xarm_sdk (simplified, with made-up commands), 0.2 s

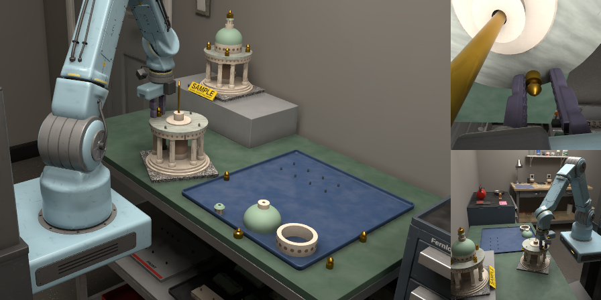R 447 237 153, 0 0 -100, -97 -26 0, 24. Camera -429 -1001 729, 61 67 -42, 75 -66 5
arm.set_servo_cartesian([447.3, 237.3, 153.5, -180.0, 0.1, -75.2])
arm.set_gripper_position(289)

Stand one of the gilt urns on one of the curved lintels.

arm.set_servo_cartesian([447.6, 236.3, 157.5, -180.0, 0.3, -75.2])
